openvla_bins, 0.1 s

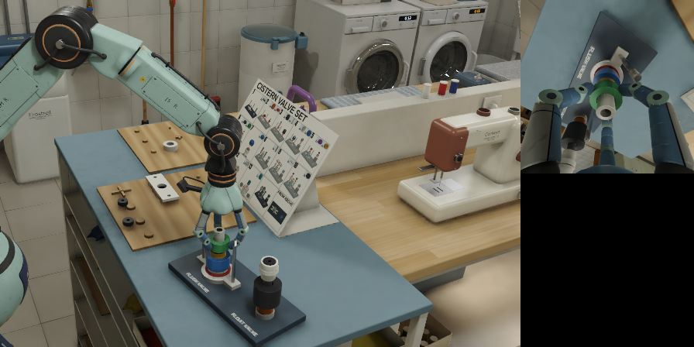R -89 146 1366, -6 87 48, 76 -27 59, 41, tips 0 -30 146, 23 14 146, -24 14 146. Base. Camera 902, 6 -87 -48

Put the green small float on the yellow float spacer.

128 129 129 128 128 128 46 128 128 128 128 128 128 128 128 128 128 128 128
